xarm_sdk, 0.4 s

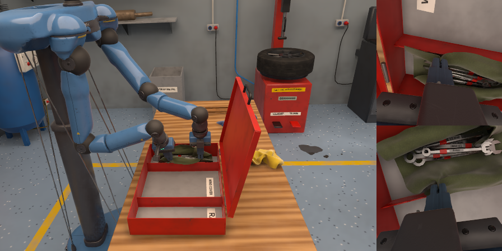R 397 -137 86, 18 40 -90, 98 -7 16, 2. L 543 -137 92, 0 13 -99, -100 0 0, 2. Base. Camera 547 -1281 834, -4 89 -45, 100 3 -4
right.set_servo_cartesian([397.5, -137.3, 85.6, 169.7, -24.3, 89.9])
right.set_gripper_position(21)
left.set_servo_cartesian([543.3, -136.7, 91.7, 179.7, 7.5, -90.1])
left.set_gripper_position(18)
base.move(0.0, 0.0, 0.0)

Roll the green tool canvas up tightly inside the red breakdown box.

right.set_servo_cartesian([397.9, -156.1, 74.5, 171.6, -32.0, 90.0])
right.set_gripper_position(0)
left.set_servo_cartesian([543.3, -157.4, 78.5, 179.6, 11.5, -90.1])
left.set_gripper_position(2)
base.move(0.0, -0.1, 0.0)
